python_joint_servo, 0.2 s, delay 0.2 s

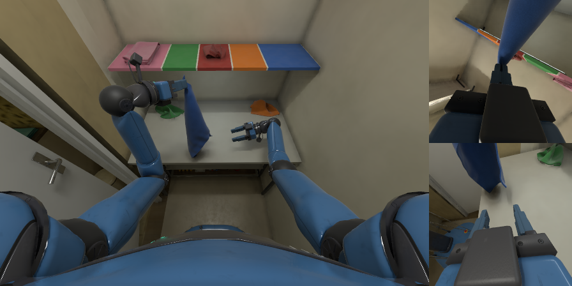R joints 11 39 46 67 -100 -99, 633 -113 941, -3 93 -38, 100 3 0, 55. L joints 4 33 138 39 -99 -166, 568 114 1310, 78 -56 -28, 47 82 -32, 3. Torso joints 684. Base. Head 0 54. Camera 103 0 1600, 58 0 -81, 0 -100 0
right.servo_j([0.184, 0.677, 0.810, 1.162, -1.740, -1.732])
right.gripper.move(0.055)
left.servo_j([0.077, 0.577, 2.407, 0.680, -1.730, -2.900])
left.gripper.move(0.003)
torso.move(0.684)
base.move(0.000, 0.000, 0.000)
head.move(0.001, 0.948)

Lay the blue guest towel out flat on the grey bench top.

right.servo_j([0.172, 0.661, 0.847, 1.160, -1.729, -1.705])
right.gripper.move(0.059)
left.servo_j([0.079, 0.576, 2.408, 0.684, -1.729, -2.900])
left.gripper.move(0.000)
